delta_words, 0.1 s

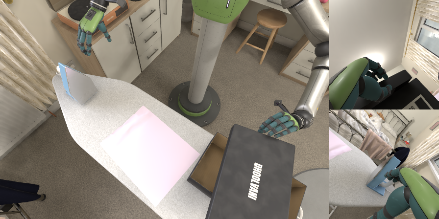R -290 507 568, -8 99 -11, -59 -14 -79, 96, tips 15 -12 123, 21 106 124, 4 106 125, -12 107 121, -28 105 102. L 332 578 213, -88 18 -44, 22 97 -5, 21, tips 19 -35 124, 21 -64 123, 3 -78 126, -13 -74 122, -27 -70 109. Camera 1588, -2 89 46, 100 2 0

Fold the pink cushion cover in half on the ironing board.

R right 0 close 1t500500500i500500500m500500500r500500500l500500500 L left 5 up 7 away 24 tipaway 3 ccw 2 tipright 3 open 20t498515500i500488502m500492499r500491500l500491500
